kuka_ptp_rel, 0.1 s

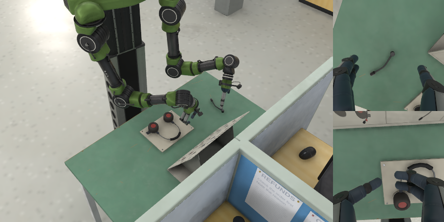R joints -39 12 100 34 -92 124, 413 130 930, 0 -1 -100, 22 -98 1, 24, tips 0 -21 130, 12 20 131, -12 20 131. L joints 40 -2 120 45 -110 106, 396 389 943, 4 0 -100, 62 -78 2, 126, tips 0 75 145, 12 -73 146, -12 -74 147. Torso joints 677. Base. Camera 1346 -614 2307, -57 36 -74, 53 85 0

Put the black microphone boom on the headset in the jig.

R: PTP_REL {A1 -2.59, A2 2.53, A3 -3.97, A4 -0.50, A5 2.59, A6 0.82}
R: GRIP(19.4)
R: SET_thumb({thumb_x 0.0, thumb_y -0.3, thumb_z -1.0})
R: SET_index({index_x 0.0, index_y 2.0, index_z -0.9})
R: SET_middle({middle_x 0.0, middle_y 1.8, middle_z 0.0})
L: PTP_REL {A1 2.08, A2 3.05, A3 -3.60, A4 -0.43, A5 0.14, A6 -0.06}
